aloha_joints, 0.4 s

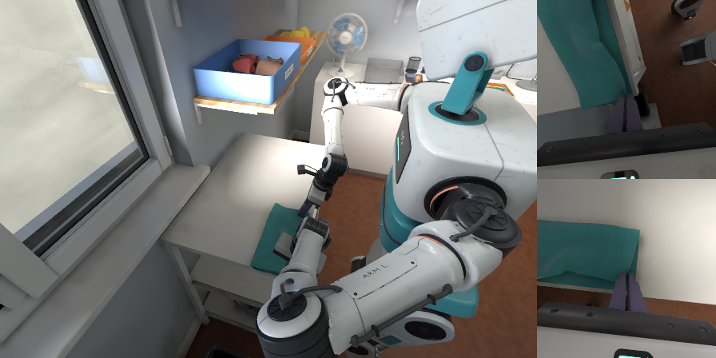R joints 82 24 -115 122 -132 77 110, 373 -71 802, 34 0 -94, -1 -100 0, 5. L joints 90 48 -125 131 -130 61 -2, 356 181 799, 23 -6 -97, -96 13 -24, 3. Torso joints 376. Base. Camera 254 578 1545, 27 -70 -66, -94 -34 -2
[1.573, 0.841, -2.189, 2.279, -2.270, 1.063, -0.042, 0.02, 1.427, 0.414, -2.002, 2.133, -2.301, 1.339, 1.920, 0.04, 0.376, 0.000, 0.000, 0.000]

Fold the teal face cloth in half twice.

[1.572, 0.840, -2.189, 2.277, -2.270, 1.063, -0.043, 0.04, 1.428, 0.437, -2.009, 2.149, -2.310, 1.337, 1.915, 0.06, 0.376, 0.000, 0.000, 0.000]
